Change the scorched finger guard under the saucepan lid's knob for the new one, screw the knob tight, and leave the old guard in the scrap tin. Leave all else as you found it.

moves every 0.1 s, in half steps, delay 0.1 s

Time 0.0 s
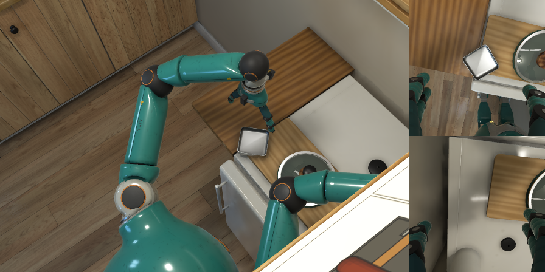C564 R600781319500600500430500572126t500425646i512574647m488574647e534755331 L515772399500600500570500428126t500575645i512426647m488426647e450747413

hold
B499500503
B498502512
B496504525
B494505538
B492506549
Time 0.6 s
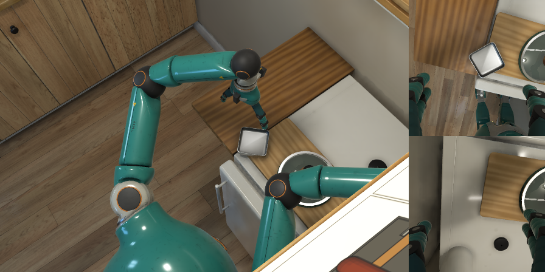C564 R596781326500600500427500568126t500425646i512574647m488574647e531755334 L508772401500600500573500432126t500575645i512426647m488426647e444747412

B490508558
B489509565
B488509572
B487509576
B486510578
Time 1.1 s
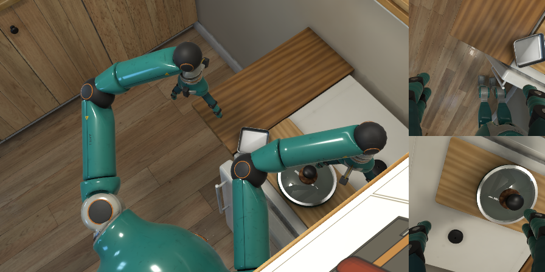C564 R574781356500600500413500549126t500425646i512574647m488574647e510755347 L471772408500600500587500451126t500575645i512426647m488426647e409747405

B486510577
B487510575
B488509570
B489508564
B491507555
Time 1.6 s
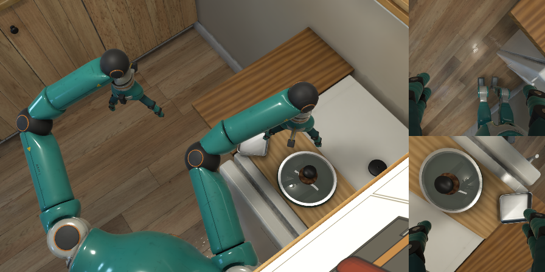C564 R540781383500600500403500523126t500425646i512574647m488574647e481755357 L426772405500600500597500477126t500575645i512426647m488426647e367747384

B493506545
B495504534
B496503522
B498501510
hold
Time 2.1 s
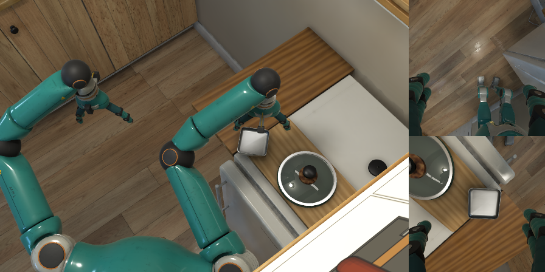C564 R522781393500600500401500510126t500425646i512574647m488574647e464755359 L406772399500600500599500490126t500575645i512426647m488426647e348747368

hold
hold
hold
hold
hold
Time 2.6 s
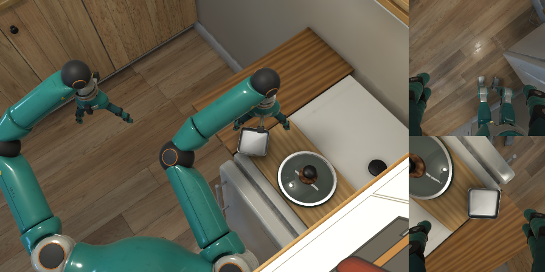C564 R522781393500600500401500510126t500425646i512574647m488574647e464755359 L406772399500600500599500490126t500575645i512426647m488426647e347747368

hold
R507502495500544500500t500507500i500493500m500493500e493474490
R511502491500588500500t500512500i500488500m500488500e488442477
R514502487500604500500t500511500i500489500m500489500e493430473
R515504485500606500500t500509499i500490499m500490499e499456483
R517506484500606500500t500507500i500489500m500489500e504492498
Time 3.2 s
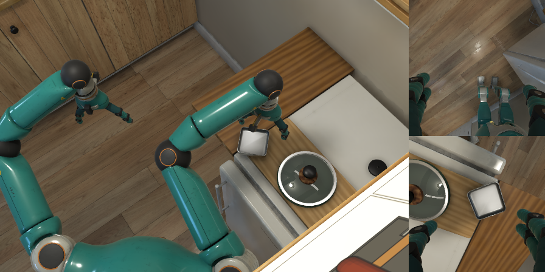C564 R524781391500600500418500557110t500436646i512563647m488563647e462745355 L406772399500600500599500490126t500575645i512426647m488426647e347747368

R521504484500606500500t500506500i500489500m500489500e508506508
R524506481500606500500t500506500i500488500m500488500e509498505
R527506477500606500500t500507500i500489500m500489500e511498504
R528508475500606500500t500507500i500489500m500489500e512504508
R528506475500606500500t500508500i500489500m500489500e513496505
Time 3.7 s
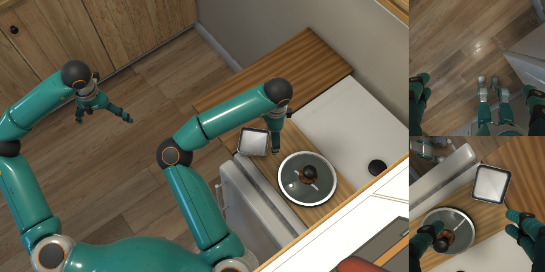C564 R530783386500600501502499600084t500445646i512547647m488547647e464744356 L406772399500600500599500490126t500575645i512426647m488426647e347747368

R531506476500606500500t500508500i500495500m500495500e516498506
R532508473498606501500t500509500i500496500m500496500e519512514
R532508473500606500500t500509500i500498500m500498500e518498507
R533508475500606500500t500499500i500497500m500497500e518494505
R530508474500606500500t500508499i500490499m500490499e523510512
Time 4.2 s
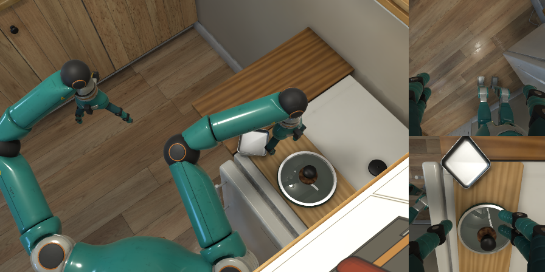C564 R538784379500600501584500554063t500458646i512538647m488538647e469744358 L406772399500600500599500490126t500575645i512426647m488426647e347747368

R532506473500606500500t500502500i500499500m500499500e522504510
R530508474500604500500t500512498i500494499m500494499e520496507
R530506474500606500500t500501500i500504500m500504500e524502509
R532506473498606501500e526504510
R533506475498606501500e525498507
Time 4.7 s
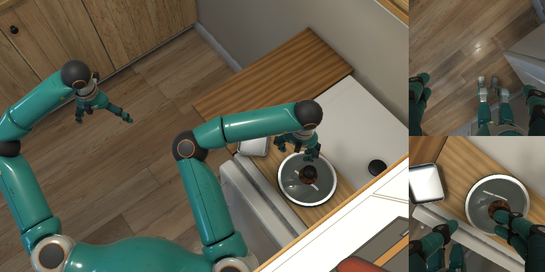C564 R546786371500600501592500460049t500466645i512532646m488532646e475745360 L406772399500600500599500490126t500575645i512426647m488426647e347747368

R533506475499606498500e526504509
R532508473499606498500e526504509
R529508477500606500500e525500507
R525510478500604500500e526510509
R523510482500604500500e520508507
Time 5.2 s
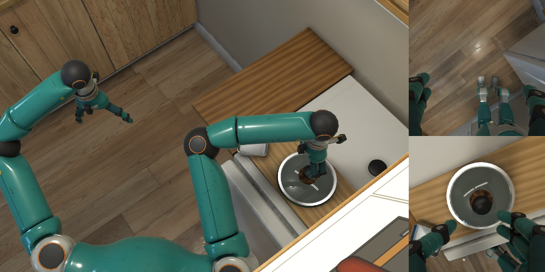C564 R555788365500600500517500402056t500463645i512536646m488536646e482745363 L406772399500600500599500490126t500575645i512426647m488426647e347747368

R519510483500606500500e518502505
R516510487500606500500e517512508
R515516489500606500500e514512507
R510518493500606500500e508510503
R505512496500598500500e504514505
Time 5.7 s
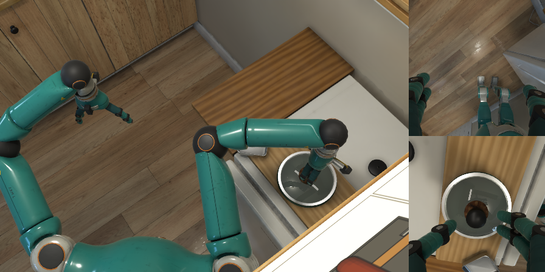C564 R560792361500600500428500430056t500463645i512536646m488536646e487748365 L406772399500600500599500490126t500575645i512426647m488426647e347747368

R501508497500562500500e502518506
R500500500500524500500e501504502
hold
hold
R492516512
